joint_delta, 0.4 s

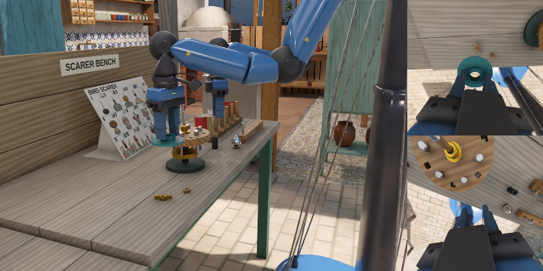R joints -31 13 92 0 -105 8, 455 10 182, 0 0 -100, 39 -92 0, 35. L joints 19 20 86 0 -106 -44, 530 370 206, 0 0 -100, -42 -91 0, 40. Torso joints 839. Base. Camera 240 1270 464, 20 -94 -27, -98 -20 -2

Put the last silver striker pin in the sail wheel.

R600409599500491524500 L500500500500500500490 B500500500
